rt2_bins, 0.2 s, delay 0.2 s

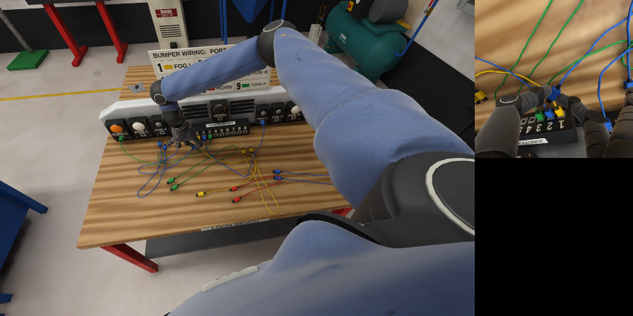R 824 -196 937, 8 -19 -98, 72 69 -8, 65, tips 0 -16 177, 15 126 155, -15 16 178. Base. Head -30 53. Camera 124 -43 1749, 52 -31 -80, -51 -86 0

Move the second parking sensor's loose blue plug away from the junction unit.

0 103 121 126 127 127 108 173 128 128 128 128 128 128 128 128 128 128 128 128 128 128
